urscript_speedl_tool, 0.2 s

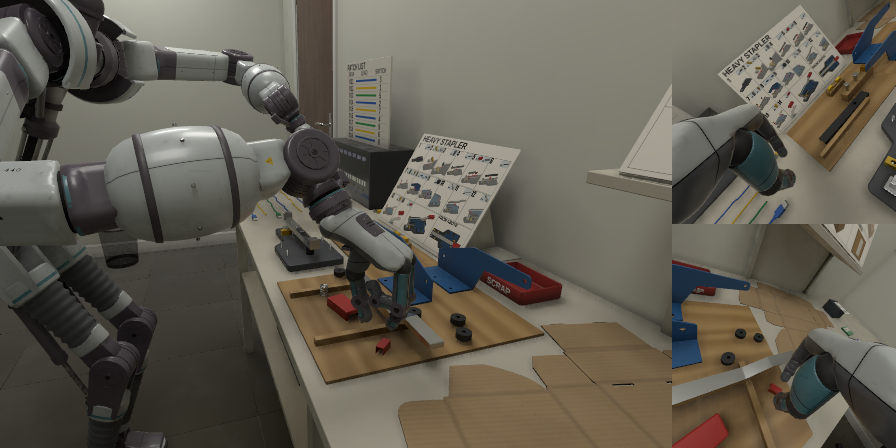R 65 321 569, -1 100 1, 86 1 -52, 9, tips 21 37 153, 23 79 155, 9 54 93. L -47 250 1257, 0 100 1, -100 0 3, 13, tips 22 -35 154, 23 -81 155, 9 -54 93. Camera 385, 0 30 96, 100 0 0

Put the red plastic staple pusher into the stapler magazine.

speedl(in_tool([-0.007, 0.024, 0.062, 0.00, 0.00, 0.00]), a=5) # right
rq_move(235) # right
set_thumb([0.000, 0.000, 0.000]) # right
set_index([0.000, 0.000, 0.000]) # right
set_middle([0.000, 0.000, 0.000]) # right
speedl(in_tool([0.000, 0.000, 0.000, 0.00, 0.00, 0.00]), a=5) # left
rq_move(227) # left
set_thumb([0.000, 0.000, 0.000]) # left
set_index([0.000, 0.000, 0.000]) # left
set_middle([0.000, 0.000, 0.000]) # left
